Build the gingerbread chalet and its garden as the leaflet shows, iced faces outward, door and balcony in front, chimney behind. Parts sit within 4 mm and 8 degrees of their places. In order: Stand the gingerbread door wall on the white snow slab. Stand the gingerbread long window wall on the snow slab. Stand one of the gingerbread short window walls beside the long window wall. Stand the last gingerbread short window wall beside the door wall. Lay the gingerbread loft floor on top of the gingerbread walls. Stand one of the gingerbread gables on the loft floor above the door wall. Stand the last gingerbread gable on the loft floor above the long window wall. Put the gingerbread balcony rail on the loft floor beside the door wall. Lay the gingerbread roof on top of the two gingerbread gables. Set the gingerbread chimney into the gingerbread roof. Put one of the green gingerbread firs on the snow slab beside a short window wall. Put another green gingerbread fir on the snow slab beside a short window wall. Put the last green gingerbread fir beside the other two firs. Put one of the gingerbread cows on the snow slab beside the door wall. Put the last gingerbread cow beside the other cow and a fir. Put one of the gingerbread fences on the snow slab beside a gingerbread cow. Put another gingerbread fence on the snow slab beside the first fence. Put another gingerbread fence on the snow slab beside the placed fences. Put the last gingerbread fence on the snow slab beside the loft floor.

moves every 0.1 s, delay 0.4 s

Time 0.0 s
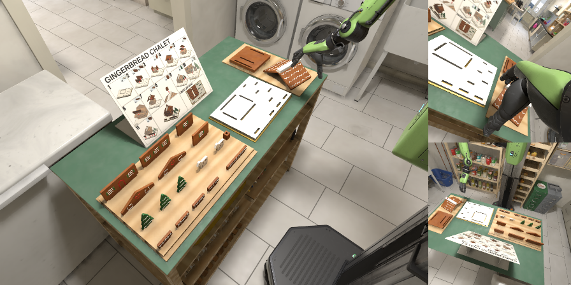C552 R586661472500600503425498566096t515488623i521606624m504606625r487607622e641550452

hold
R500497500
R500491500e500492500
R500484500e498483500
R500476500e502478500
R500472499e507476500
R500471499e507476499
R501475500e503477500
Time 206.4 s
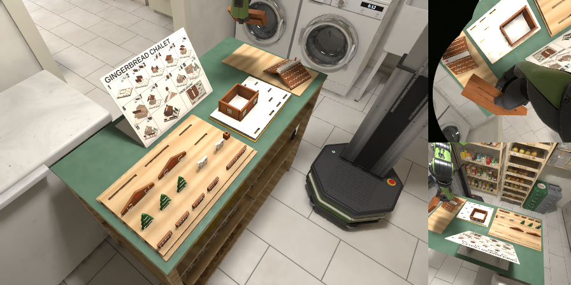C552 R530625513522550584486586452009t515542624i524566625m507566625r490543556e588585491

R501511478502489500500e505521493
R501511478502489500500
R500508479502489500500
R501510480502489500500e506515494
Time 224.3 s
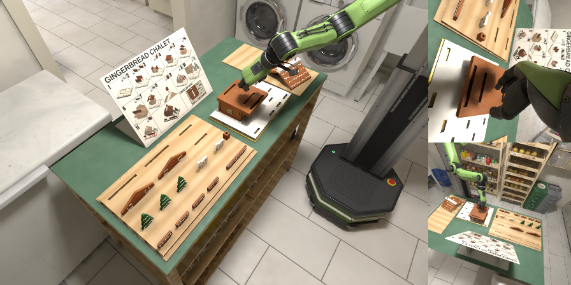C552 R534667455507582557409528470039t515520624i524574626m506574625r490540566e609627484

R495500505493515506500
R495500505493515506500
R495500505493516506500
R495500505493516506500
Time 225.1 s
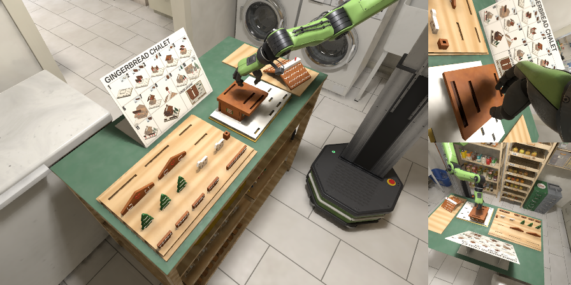C552 R529667459513594533401509511039t515520624i524574626m506574625r490540566e607625488

R495500506493515506500
R495500506493515506500
R496500505493515506500
R496500505493515507500
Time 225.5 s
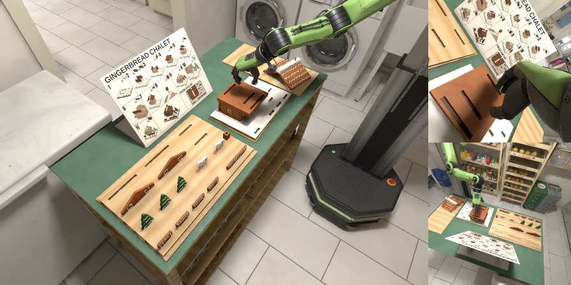C552 R527667461510597520405503533039t515520624i524574626m506574625r490540566e607625489

R496500505493514506500
R498500503496508504500
hold
R500500500500500500500
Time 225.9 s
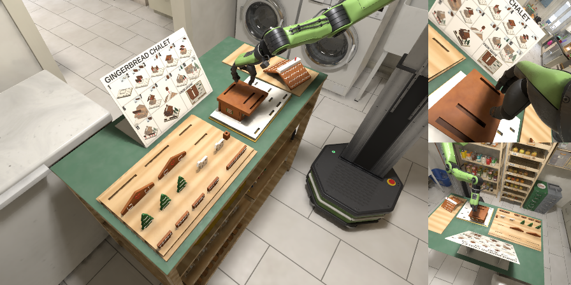C552 R524667463504600508415499553039t515520624i524574626m506574625r490540566e607624491

R500500500
hold
hold
B504500500
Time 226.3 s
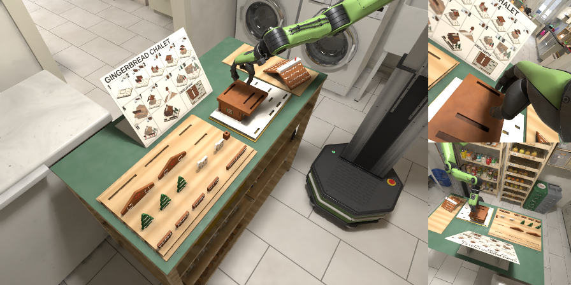C552 R523667464500600503421498561039t515520624i524574626m506574625r490540566e607624492

B510500500
B518500500
B526500500
B534500500
B541500500
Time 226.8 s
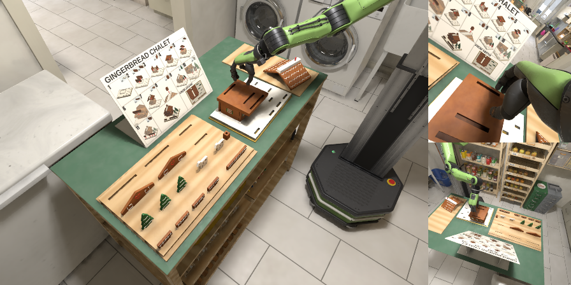C552 R523667464500600503421498561039t515520624i524574626m506574625r490540566e607624492

B547500500
B552500500
B557500500
B562500500
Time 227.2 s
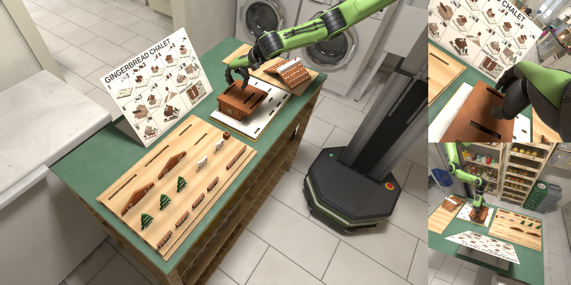C552 R517667456500600503421498561039t515520624i524574626m506574625r490540566e600624483

B566500500
B569500500
B571500500
B572500500
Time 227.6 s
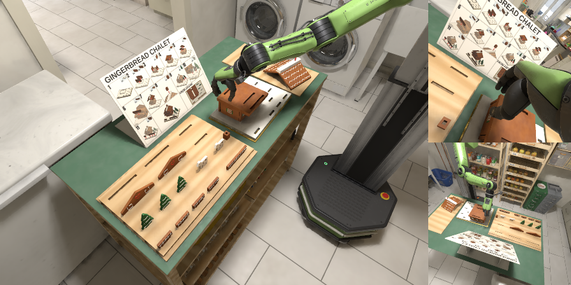C552 R503667439500600503421498561039t515520624i524574626m506574625r490540566e586624466

B573500500
B572500500
B571500500
B569500500
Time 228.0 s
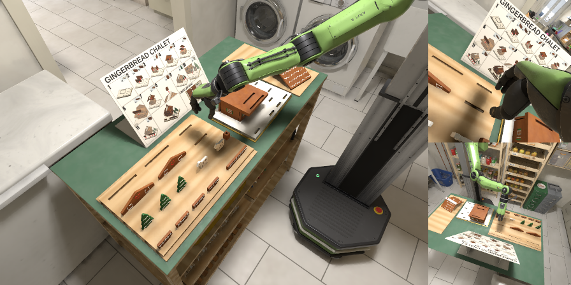C552 R484667416500600503421498561039t515520624i524574626m506574625r490540566e568624444

B567500500
B563500501
B559500501
B554500500
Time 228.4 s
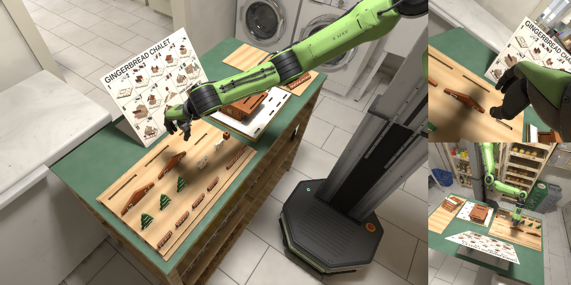C552 R465667392500600503421498561039t515520624i524574626m506574625r490540566e548624420

B548500500
B541500500
B535500500
B528500500
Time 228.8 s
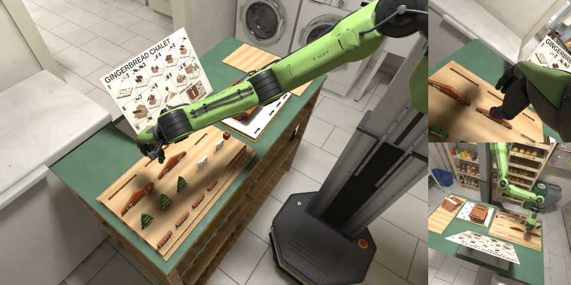C552 R447667370500600503421498561039t515520624i524574626m506574625r490540566e531624398

B520500500
B512500500
hold
hold
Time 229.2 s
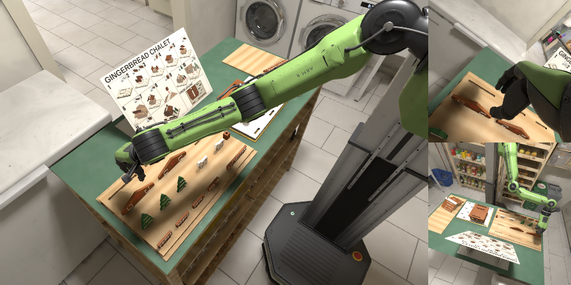C552 R436667356500600503421498561039t515520624i524574626m506574625r490540566e519624384

hold
hold
hold
R500502500
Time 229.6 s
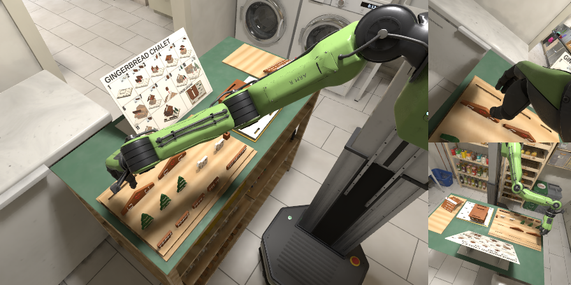C552 R432667351500600503421498561039t515520624i524574626m506574625r490540566e516624379

R501503501
R501505503
R501506503
R501506502
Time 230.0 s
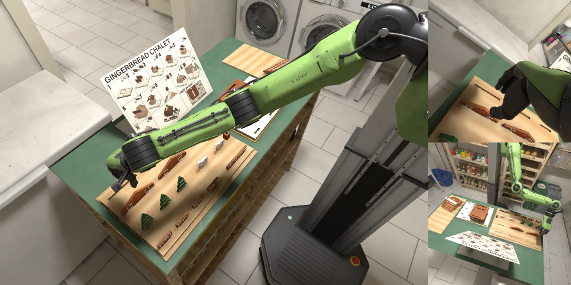C552 R432667352500600503421498561039t515520624i524574626m506574625r490540566e516624379

R501505501
hold
hold
R500499500
